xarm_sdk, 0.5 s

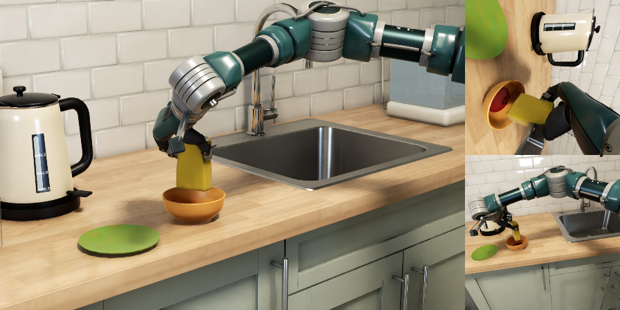R 633 -155 1037, -35 -64 -68, 91 -40 -9, 47, tips 18 15 125, 21 76 126, 2 76 124, -10 41 66, -22 39 60. Camera 459 1236 1397, 7 -97 -25, -100 -7 0
arm.set_servo_cartesian([633.0, -154.9, 1036.8, -172.2, 46.6, 72.2])
arm.set_gripper_position(412)
arm.move_thumb(18.5, 14.8, 124.9)
arm.move_index(20.9, 76.3, 126.1)
arm.move_middle(2.2, 76.4, 124.0)
arm.move_ring(-9.7, 40.6, 66.1)
arm.move_little(-21.5, 39.1, 59.8)

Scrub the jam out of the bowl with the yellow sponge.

arm.set_servo_cartesian([633.5, -153.0, 1031.3, -172.3, 46.4, 72.1])
arm.set_gripper_position(280)
arm.move_thumb(18.4, 20.4, 124.4)
arm.move_index(20.9, 72.1, 125.7)
arm.move_middle(2.2, 74.7, 123.8)
arm.move_ring(-9.7, 40.6, 66.2)
arm.move_little(-21.4, 39.1, 59.9)
